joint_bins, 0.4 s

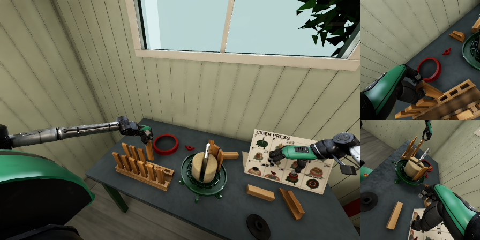R joints 55 32 -40 46 86 -84 -84, 563 -265 272, 0 0 -100, 13 99 0, 65, tips 15 6 124, 21 87 126, 4 87 126, -13 87 122, -27 89 109. L joints 40 80 -64 103 51 -38 42, 466 403 257, 0 0 -100, -100 -5 0, 9, tips 15 -36 124, 23 -59 125, 6 -59 124, -10 -43 55, -22 -42 51. Torso joints 435. Base. Camera 82 35 771, 75 32 -58, 39 -92 0

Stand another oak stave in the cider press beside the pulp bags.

127 129 128 129 128 128 129 172 128 128 128 128 128 128 128 128 128 128 128 128 128 128 128 140 90 135 121 112 95 138 0 128 128 128 128 128 128 128 128 128 128 128 128 128 128 128 128 128 128 128
